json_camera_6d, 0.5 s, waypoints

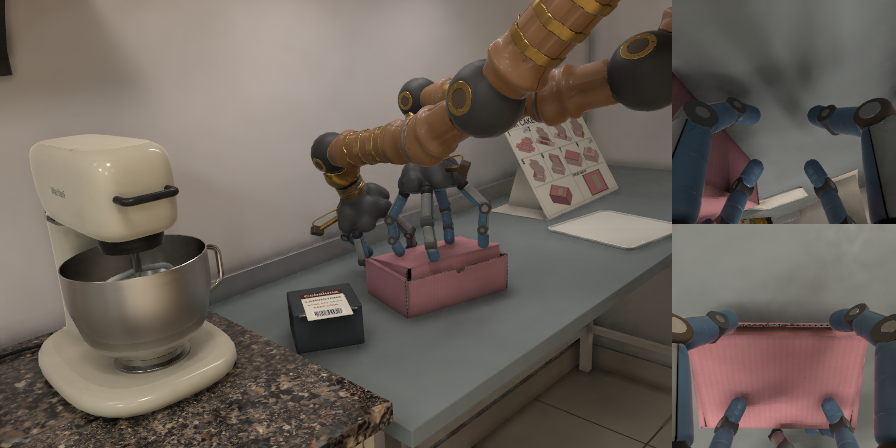R 206 39 1176, 17 98 11, -92 12 36, 143, tips 0 -79 179, 79 0 179, 1 83 178, -83 -1 179. L 114 58 1349, 44 71 55, -81 5 58, 80, tips 0 50 179, 49 0 179, 0 -50 179, -49 0 179. Base. Camera 1351, -8 -96 -27
{"right": {"position": [0.206, 0.039, 1.176], "rotation": [-0.343, 0.158, -0.926, -0.925, 0.117, 0.362], "gripper": 0.143, "thumb": [0.000, -0.079, 0.179], "index": [0.079, 0.000, 0.179], "middle": [0.001, 0.083, 0.178], "ring": [-0.083, -0.001, 0.179]}, "left": {"position": [0.114, 0.058, 1.349], "rotation": [-0.384, 0.705, -0.596, -0.813, 0.048, 0.580], "gripper": 0.080, "thumb": [0.000, 0.050, 0.179], "index": [0.049, 0.000, 0.179], "middle": [0.000, -0.050, 0.179], "ring": [-0.049, 0.000, 0.179]}, "base": [0.000, 0.000, 0.000]}

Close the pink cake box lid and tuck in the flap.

{"right": {"position": [0.205, 0.034, 1.181], "rotation": [-0.349, 0.129, -0.928, -0.919, 0.146, 0.366], "gripper": 0.120, "thumb": [0.000, -0.069, 0.179], "index": [0.066, 0.000, 0.179], "middle": [0.000, 0.069, 0.179], "ring": [-0.068, 0.000, 0.179]}, "left": {"position": [0.114, 0.058, 1.349], "rotation": [-0.384, 0.706, -0.596, -0.813, 0.048, 0.580], "gripper": 0.080, "thumb": [0.000, 0.049, 0.179], "index": [0.049, 0.000, 0.179], "middle": [0.000, -0.050, 0.179], "ring": [-0.049, 0.000, 0.178]}, "base": [0.000, 0.000, 0.000]}
